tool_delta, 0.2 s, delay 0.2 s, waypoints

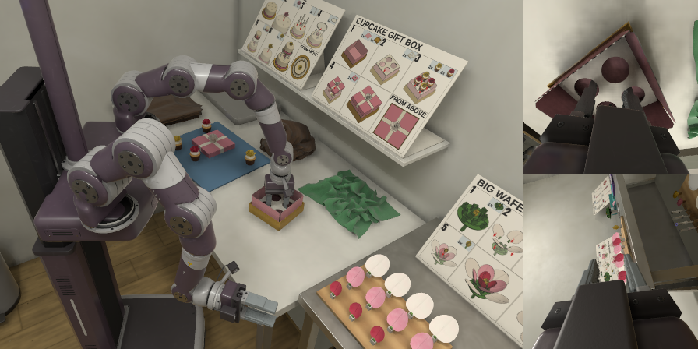R 66 864 544, 95 0 -32, 0 100 0, 47. L 101 954 1023, -1 100 0, 100 1 7, 48. Base. Camera 983, 3 62 78, 100 -5 0

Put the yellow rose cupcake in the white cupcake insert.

R500499499500499500500 L500500510498501501514 B500500500
